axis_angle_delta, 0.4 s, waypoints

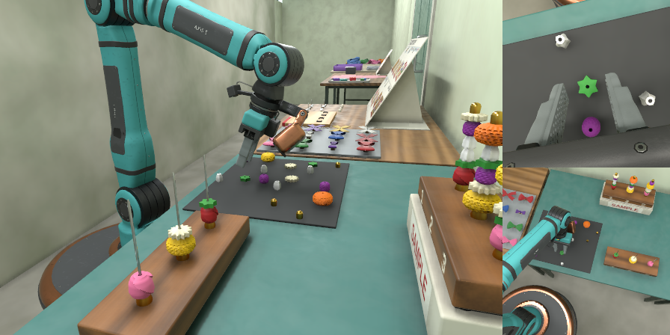R 445 -215 59, -37 6 -93, 16 99 0, 38. Camera 582 -982 301, -15 93 -32, 99 15 -4

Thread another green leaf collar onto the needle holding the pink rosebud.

position: -0.1 -0.2 -3.1
